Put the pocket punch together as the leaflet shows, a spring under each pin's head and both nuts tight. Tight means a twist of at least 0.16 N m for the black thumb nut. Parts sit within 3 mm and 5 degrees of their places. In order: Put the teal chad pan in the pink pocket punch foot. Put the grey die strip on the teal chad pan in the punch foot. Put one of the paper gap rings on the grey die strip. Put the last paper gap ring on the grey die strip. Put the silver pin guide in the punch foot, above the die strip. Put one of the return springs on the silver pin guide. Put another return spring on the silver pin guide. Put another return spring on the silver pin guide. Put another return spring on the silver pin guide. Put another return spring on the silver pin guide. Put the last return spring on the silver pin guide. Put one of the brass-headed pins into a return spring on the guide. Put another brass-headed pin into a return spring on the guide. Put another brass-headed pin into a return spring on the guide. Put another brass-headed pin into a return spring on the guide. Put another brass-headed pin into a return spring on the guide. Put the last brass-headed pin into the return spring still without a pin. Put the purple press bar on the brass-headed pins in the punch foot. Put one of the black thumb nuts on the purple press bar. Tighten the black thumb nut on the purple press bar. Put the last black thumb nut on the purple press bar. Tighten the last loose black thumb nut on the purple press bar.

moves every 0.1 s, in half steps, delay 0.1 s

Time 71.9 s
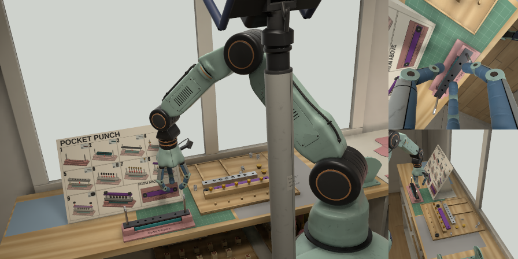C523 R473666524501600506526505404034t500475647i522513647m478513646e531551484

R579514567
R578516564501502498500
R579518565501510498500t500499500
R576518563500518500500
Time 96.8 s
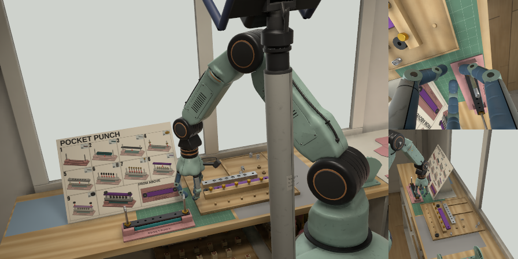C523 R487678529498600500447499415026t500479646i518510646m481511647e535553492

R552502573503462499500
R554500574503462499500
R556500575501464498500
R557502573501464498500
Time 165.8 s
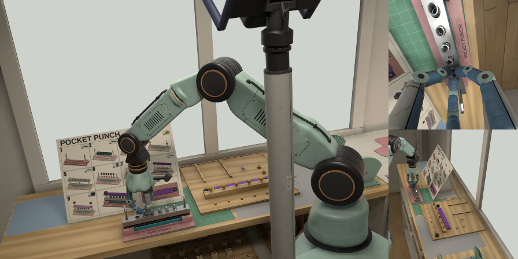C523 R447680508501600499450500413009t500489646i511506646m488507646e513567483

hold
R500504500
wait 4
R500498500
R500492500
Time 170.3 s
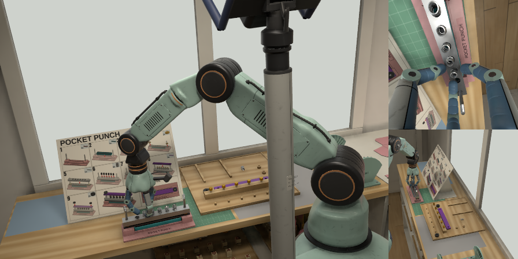C523 R447680509501600499450500413030t500477646i520511646m480511646e512568483

R506466507502510501500
R524464525504526500500
R549476548504544500500
R564492565504554502500
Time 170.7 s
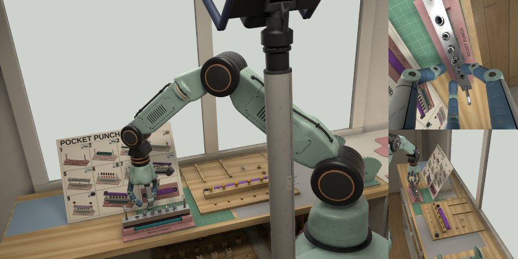C523 R451674513501600501438501422030t500477646i520511646m480511646e516564483

R569504569506558502500
R572508573507560503500
R572510573507560503500
R573510571506558502500
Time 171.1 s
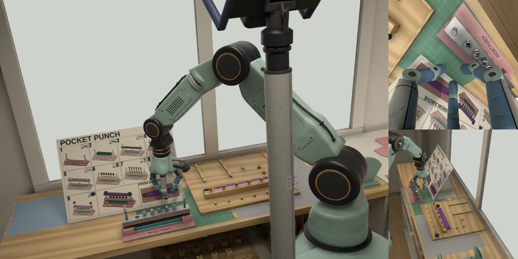C523 R466675528499600506410502456030t500477646i520511646m480511646e524559489

R575510571505560504500
R571510570507560505500
R572510568507558505500
R573508569507558505500
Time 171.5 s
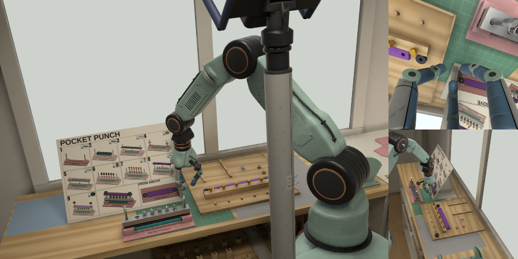C523 R482677544499600510400499501030t500477646i520511646m480511646e532557495

R575508570508560507500
R576508568507560509500
R577510566507558509500
R578510569507558509500
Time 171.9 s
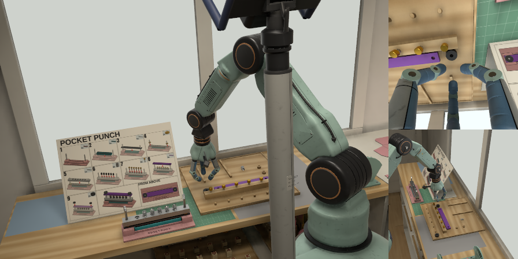C523 R499679559499599515411492545030t500477646i520511646m480511646e539556501

R577510570505560509500
R575510570506560511500
R578512569506558511500
R573512564506554511500
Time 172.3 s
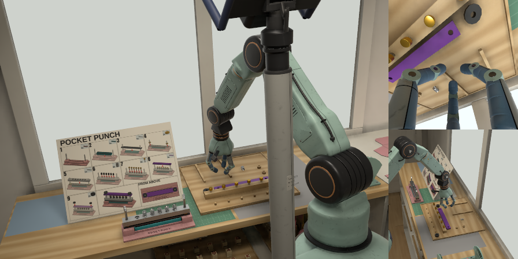C523 R517681574498598520441483579030t500477646i520511646m480511646e547558508

R570510561506554511500
R562506554506548511500
R552506547504540510500
R542506539503532508500
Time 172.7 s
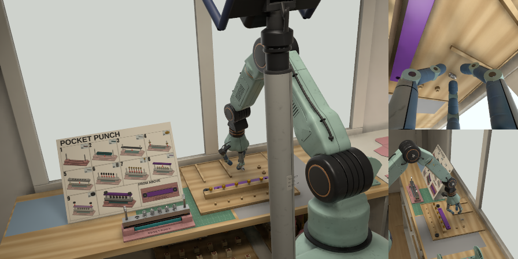C523 R531683587498597524476476594030t500477646i520511646m480511646e554560515

R534506529502524505500
R519504516503514503500
hold
R500500500
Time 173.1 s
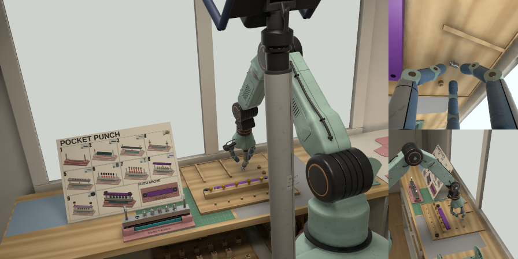C523 R537684592498597526492474596030t500477646i520511646m480511646e558562518

R500500500500500500500
hold
hold
Rt500504500
Rt500517497
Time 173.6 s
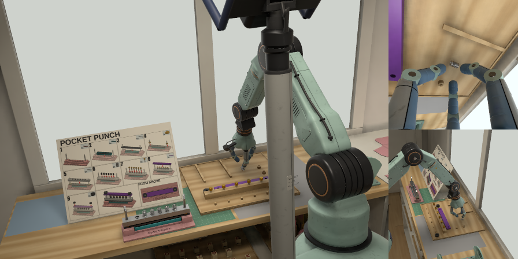C523 R538684592498597526492474596030t500477646i520511646m480511646e558562518

Rt500524488
Rt500528480
Rt500525477
Rt500519481
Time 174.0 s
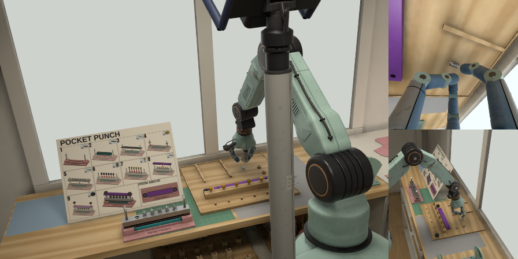C523 R537684592498597526492474596019t500507631i520511646m480511646e558562518

Rt500515484
Rt500512483
Rt500507486
Rt500502493
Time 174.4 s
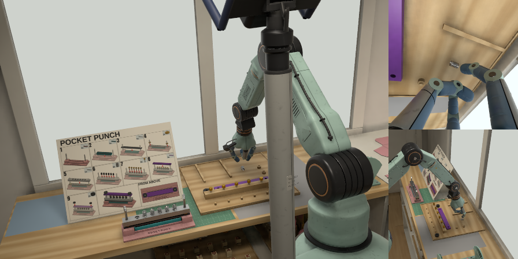C523 R537684592498597526492474596033t500527608i520511646m480511646e558562518

Rt500500496
Rt500499496
R500502500
R499514502500502500500t500499497
R500528504500504500500
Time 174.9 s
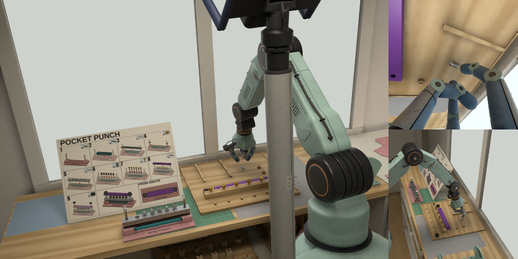C523 R537684592498597526492474596033t500527600i520511646m480511646e558562518

R500534504t500500499
R499534502
R500526500t500501501
R501520498
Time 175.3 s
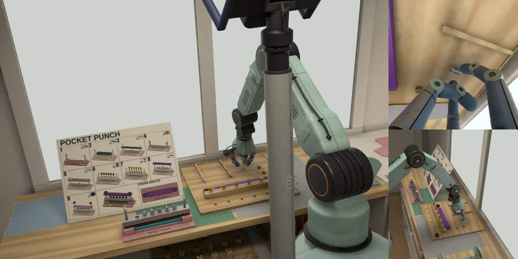C523 R537691593498597526494474596033t500527598i520511646m480511646e557566521

R501510498t500500502
Rt500500502
hold
Rt500501502
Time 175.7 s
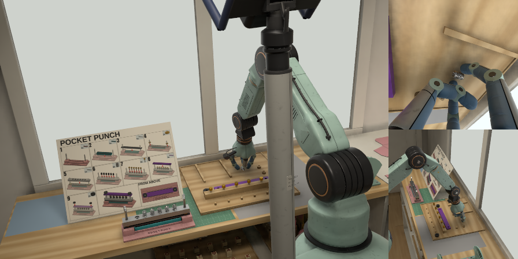C523 R537694593498597526494474596034t500528602i520511646m480511646e556568522

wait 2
Ri492496501m507496501
hold
Ri493496500m507496500
Ri493495498
Ri492494497m503499499
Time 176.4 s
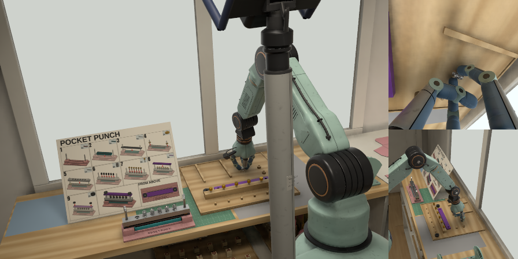C523 R537694593498597526494474596024t500529602i513508647m486508647e556568522

Ri492493497m504498499
Ri492495497m506498499
Ri494497497m509498498
Ri495501497m511498497
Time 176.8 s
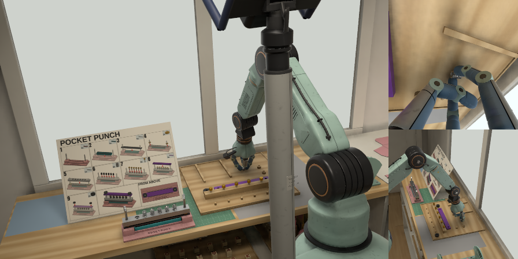C523 R537693593498597526494474596021t500529602i511503647m486507648e556568522

Ri496504497m512498495
Rt500500499i497507498m513498494
Rt500499498i496509498m512498494
Ri495508498m510498494
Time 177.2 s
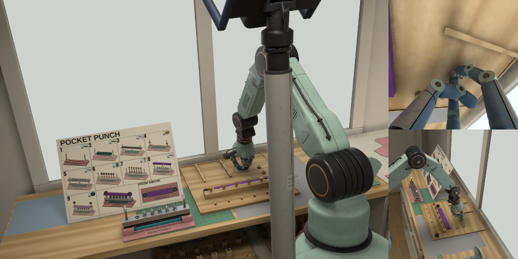C523 R538694593498597526494474596022t500529602i514508646m489507647e556568522

R499498502i492503498m508498495
R499494502t500500501i490495498m504499497
R500490500i496490500m500501499
R500486500t500501502i499485500m497503502
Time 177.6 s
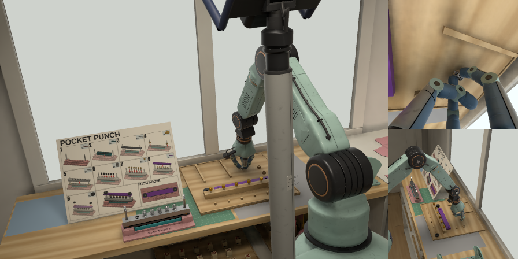C523 R537693593498597526494474596021t500528601i512513647m491504645e556568522

R500482500i498484498m497505503
R500478500i499500498m498501502
R500470500t500499498m499500501
R500500500i501507501
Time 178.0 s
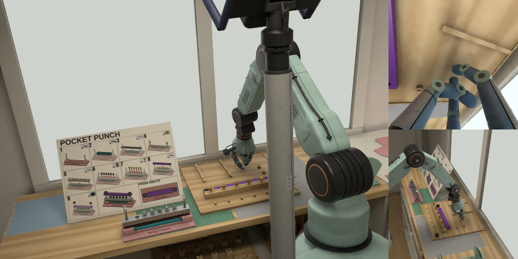C523 R537689593498597526494474596020t500529602i511502646m487508647e557565520

Ri501503501
hold
Rm501499499
Rt500501501
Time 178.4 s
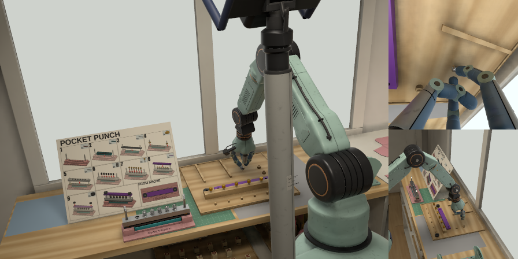C523 R537689593498597526494474596021t500528600i512507647m488507647e557565520

Ri505503500m496502499
Rt500501502i508505500m492504500
Rt500500501
hold
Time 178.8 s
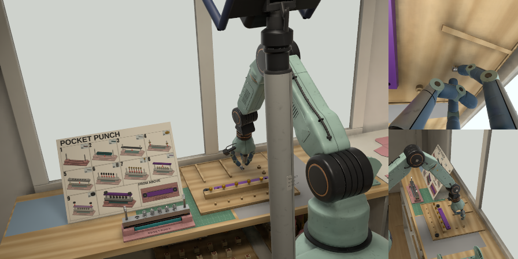C523 R537689593498597526494474596029t500529602i517510646m483509646e557565520

Rt500499498
Rm499501500
Rt500500498
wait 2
Rt500500501
Rt500500502
Rt500500502
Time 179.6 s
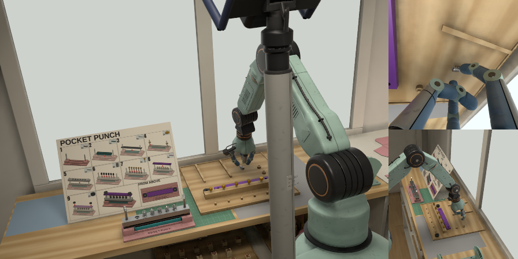C523 R537689593498597526494474596033t500528602i520511647m480511647e557565520

hold
Rt500500501
R500486500
R502468501
R502470501
R500488500
